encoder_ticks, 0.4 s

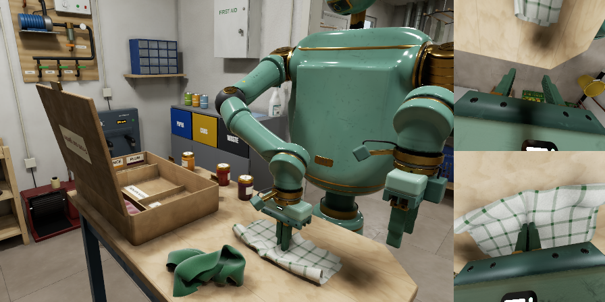R joints 76 -1 -105 75 99 -85 106, 411 57 14, 0 0 -100, 0 -100 0, 2. L joints 75 63 -80 119 112 -106 -1, 395 289 152, 0 0 -100, -100 0 0, 55. Torso joints 389. Base. Camera 928 405 438, -65 -70 -30, -73 68 1
2909,2036,852,2904,3171,1085,3250,2,2900,2770,1139,3406,3321,840,2034,55,389,0,0,2048

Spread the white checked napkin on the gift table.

2911,2038,853,2910,3173,1083,3254,4,2901,2770,1139,3406,3322,840,2034,55,389,0,0,2048
